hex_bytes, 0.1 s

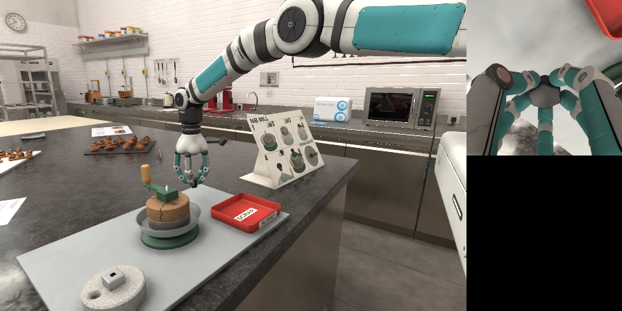R -130 305 817, 0 100 0, -69 0 -72, 30, tips 0 -21 147, 21 -7 148, 14 19 149, -13 20 149, -22 -5 149. Camera 411, 0 27 96, 100 1 0

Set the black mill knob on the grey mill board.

7FA7FA86A80280080BE7B800800800800800800800800800800800800800800800
